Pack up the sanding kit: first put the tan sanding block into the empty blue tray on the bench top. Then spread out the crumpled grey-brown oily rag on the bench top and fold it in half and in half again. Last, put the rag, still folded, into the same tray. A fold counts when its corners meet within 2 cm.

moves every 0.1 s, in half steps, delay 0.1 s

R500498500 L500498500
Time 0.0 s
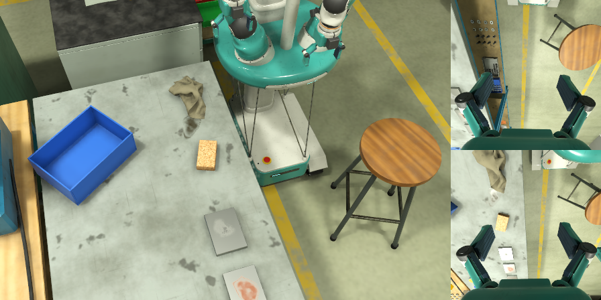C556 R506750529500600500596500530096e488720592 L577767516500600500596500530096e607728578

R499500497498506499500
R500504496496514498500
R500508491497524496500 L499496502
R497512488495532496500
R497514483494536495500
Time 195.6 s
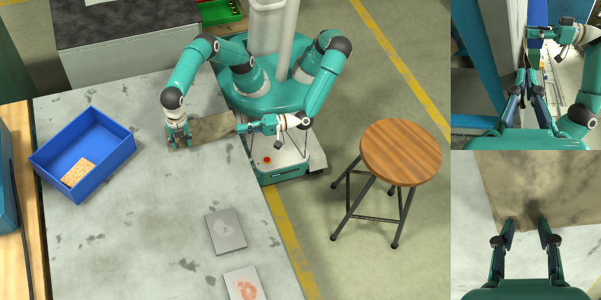C556 R462835482506600496597495522039e484785551 L515836498401505486495400503002e604796559

R494500499
hold
hold
hold
hold
R498498499
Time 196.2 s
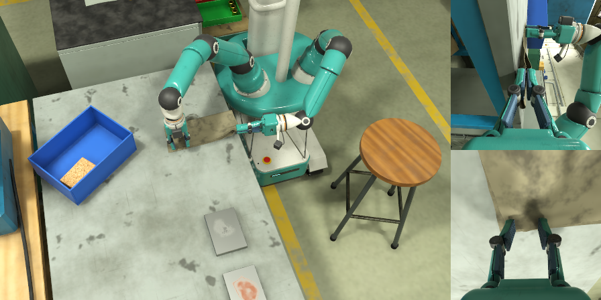C556 R461835481506600496597495522039e483786550 L515836498401505486495400503002e604796559

R495498497
R492498498
R492498498
R494498499
R495498497
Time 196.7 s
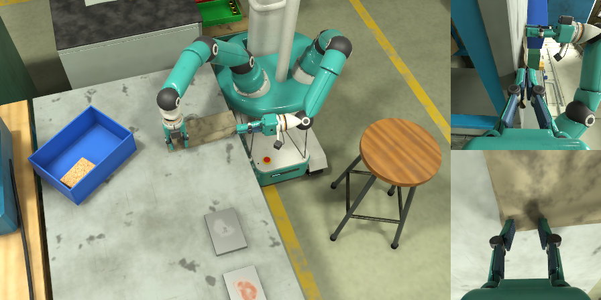C556 R460835481506600496597495522039e483787549 L515836498401505486495400503002e604796559

hold
hold
hold
R499494502
R499490502
R502484501
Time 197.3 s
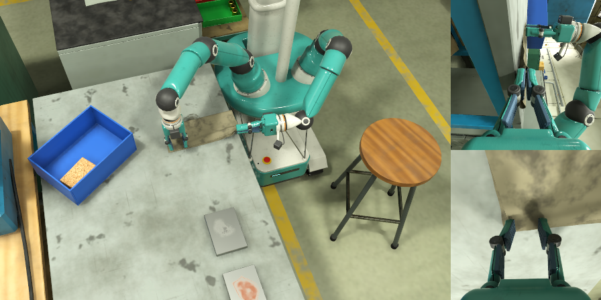C556 R459835481506600496597495522039e482788549 L515836498401505486495400503002e604796559

R504476502497500501500
R505466504491500509500
R508458506484502519500
R510458507484504524500
R507464508486502520500
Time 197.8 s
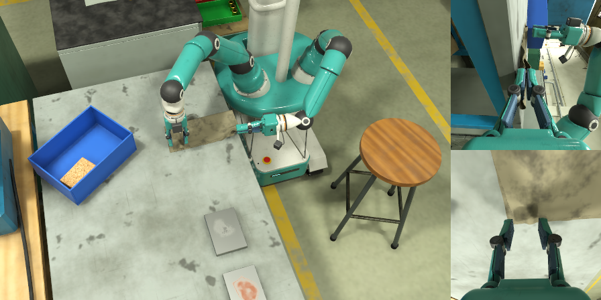C556 R461828481499599489598503521040e485783554 L515836498401505486495400502002e604796559

R503480504492502512500
hold
hold
R500496500
L500498500500500500500
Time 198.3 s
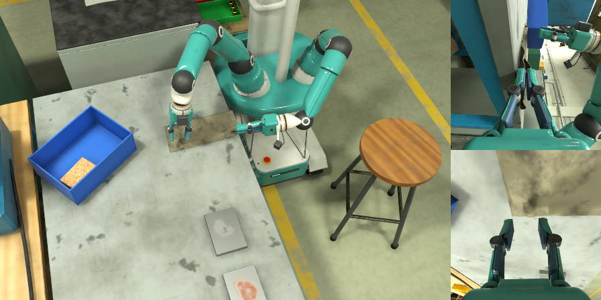C556 R462824482489598483597514519040e487778560 L515836498401505486495400502002e604796559

L500496500
L497496501501500498514
L497492501501500498507
L499488502500500500511
L501490503
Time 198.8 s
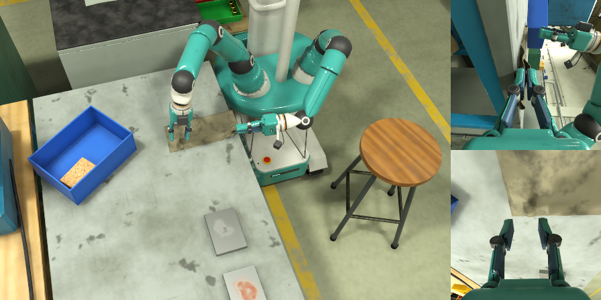C556 R462824482489598483597514519040e487778560 L515836498401505486494400502005e604795559

L501492503500500500508
L505494503
L510498502
L517498501
L524498500498500499506
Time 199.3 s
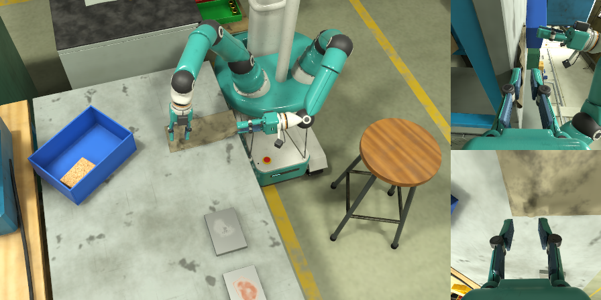C556 R462824482489598483597514519040e487778560 L516834499401505486494400502016e605794560

L535496501497498501500
L545494499497496501510
L558492494495496502500
L567492490491496500510
L569488482491494500500
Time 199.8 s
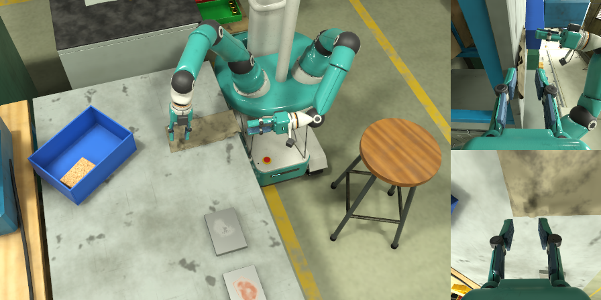C556 R462824482489598483597514519040e487778560 L527834498402504483495400505031e612792562

L563480479491494500506
L559476473491496500500
L556476467489496499506
L557478465488496501500
L557476465490496502505
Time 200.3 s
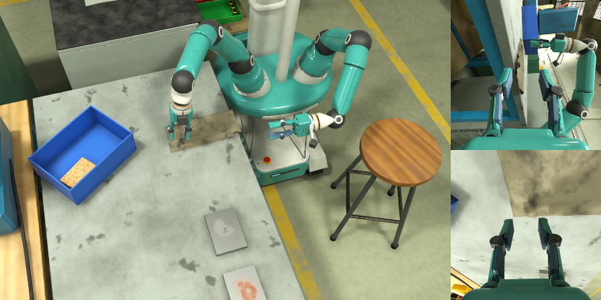C556 R462824482489598483597514519040e487778560 L545830491402502478494401514047e622792563

L558474466491496500500
L558470468487494498504
L556468467487494498500
L554466466488496497503
L549468466488496497500
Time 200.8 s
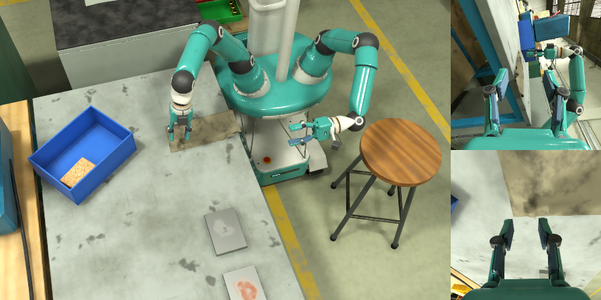C556 R462824482489598483597514519040e487778560 L561823482404500474493403524056e629794562

L542468471488496497500
L532474480492496498500
L520480485494496499500
L510488494
L503494499500500500504
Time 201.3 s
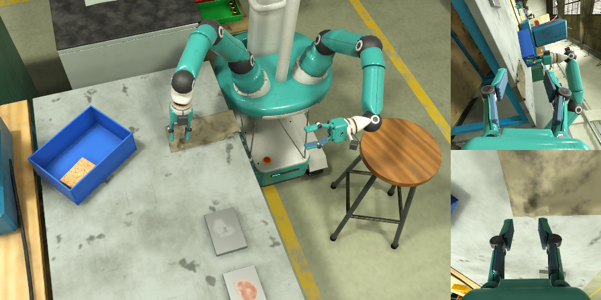C556 R462824482489598483597514519040e487778560 L572816475405500470490406532059e632797561

hold
hold
hold
L499496502500500500497
hold
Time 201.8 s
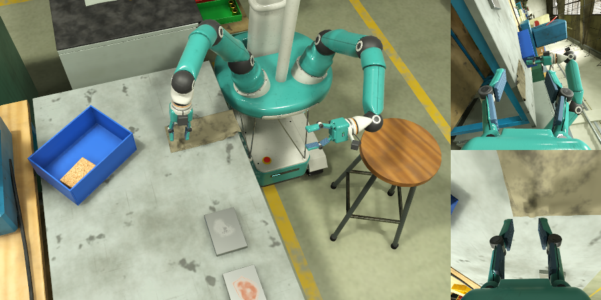C556 R462824482489598483597514519040e487778560 L572816474405500470490406532063e632797561

hold
hold
R501502498504498497500
R503508495506496496500
R503514493506496496500 L500496500
